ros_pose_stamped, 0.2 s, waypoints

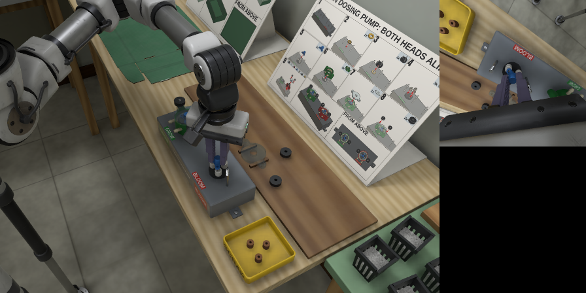R 592 -158 101, 0 0 -100, -71 71 0, 15. Base. Camera 350 -630 706, 32 60 -73, 89 -46 0
pose: {position: {x: 0.5920, y: -0.1585, z: 0.1009}, orientation: {x: 0.383, y: -0.924, z: 0.001, w: 0.001}}
gripper: {position: 0.0146}
base: {forward: 0.0000, left: 0.0000, turn_left: 0.000}

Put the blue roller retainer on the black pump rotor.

pose: {position: {x: 0.5928, y: -0.1601, z: 0.1009}, orientation: {x: 0.381, y: -0.925, z: 0.001, w: 0.001}}
gripper: {position: 0.0107}
base: {forward: -0.0001, left: 0.0000, turn_left: 0.000}
